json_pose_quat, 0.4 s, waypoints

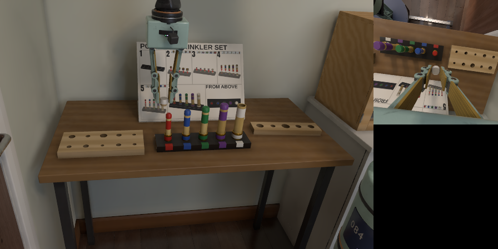R 659 -415 960, 1 0 -100, 100 0 1, 29. Base. Camera 766 509 1368, -18 -86 -48, -98 17 6
{"arm": {"position": [0.659, -0.415, 0.960], "rotation": [0.004, 0.706, 0.708, 0.001], "gripper": 0.029}, "base": [0.000, 0.000, 0.000]}

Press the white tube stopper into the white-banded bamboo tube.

{"arm": {"position": [0.501, -0.380, 1.001], "rotation": [-0.001, 0.706, 0.708, 0.000], "gripper": 0.000}}
